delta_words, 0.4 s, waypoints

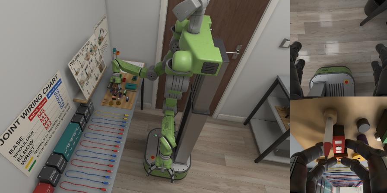R -226 1050 1084, -10 88 -46, 98 0 -21, 16, tips 18 -15 147, 18 16 146, -18 11 144, -18 -11 145. L 132 1060 396, -8 94 -34, -97 0 24, 126, tips 18 74 147, 18 -74 147, -18 -74 147, -18 74 147. Base. Camera 1082, 3 71 71, 100 -4 0

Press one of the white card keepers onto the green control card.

R right 10 up 23 near 9 tipaway 0 close 16t500511496i500485495m500492497r500508496 L right 0 B500500500
